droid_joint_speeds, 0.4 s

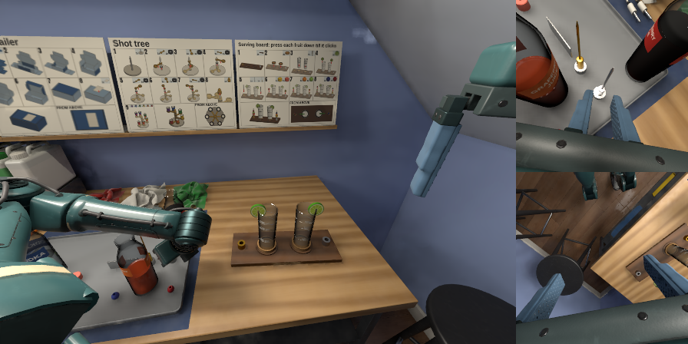R joints 120 29 -71 100 -55 115 -97, 338 -101 406, 0 0 -100, 0 100 0, 110. L joints 80 74 -102 133 47 -107 -41, 333 405 71, 13 63 -77, 98 -20 0, 25. Torso joints 436. Base. Head 26 29. Camera 111 39 511, 79 38 -48, 43 -90 0

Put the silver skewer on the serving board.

[0.00, 0.00, 0.00, 0.00, 0.00, 0.00, 0.00, 0.00, -0.11, 0.08, -0.07, -0.15, -0.17, 0.23, -0.08, 0.77, 0.000, 0.000, 0.000, 0.000, 0.00, 0.00]
